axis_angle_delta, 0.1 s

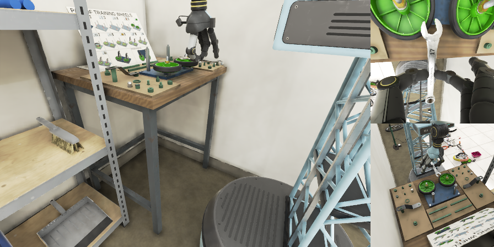R 467 -136 888, -3 -15 -99, -10 -98 16, 9, tips 0 -19 158, 30 95 176, 0 13 161, -30 95 176. Base. Camera 149 586 1012, 40 -78 -49, -88 -48 3

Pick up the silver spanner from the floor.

position: 0.7 -0.6 -0.1; rotation: 0.00 0.00 1.00 9.5; gripper: 0.0; thumb: 0.0 0.8 -0.4; index: 0.0 0.0 0.0; middle: 0.0 -1.3 -0.7; ring: 0.0 0.1 0.0
